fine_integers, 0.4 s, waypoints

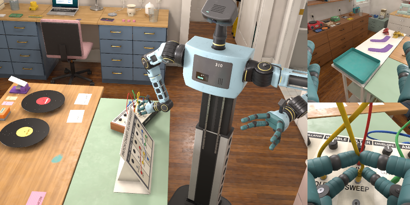R -51 -511 106, 2 -92 -39, -99 -7 12, 0, tips 19 -7 109, 19 8 109, -19 11 128, -19 -9 128. L 544 330 631, 88 -45 -15, -45 -89 0, 112, tips 19 66 131, 19 -66 131, -19 -66 131, -19 66 131. Base. Camera 1577 447 1374, -75 -39 -54, -47 88 2
-5126,-51063,10607,15954,-13705,9301,0,1857,-691,10927,1857,813,10913,-1857,1066,12830,-1857,-885,12841,54380,33012,63058,21154,-5048,18148,11170,1856,6607,13106,1857,-6612,13102,-1857,-6612,13102,-1857,6612,13102,0,0,0

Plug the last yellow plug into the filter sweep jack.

-5106,-51002,9795,15971,-13732,9285,0,1857,-127,10458,1857,-50,10340,-1857,30,12347,-1857,-120,12487,54374,33014,63068,21157,-5044,18140,11170,1856,6611,13104,1857,-6612,13102,-1857,-6611,13103,-1857,6615,13100,0,4,5
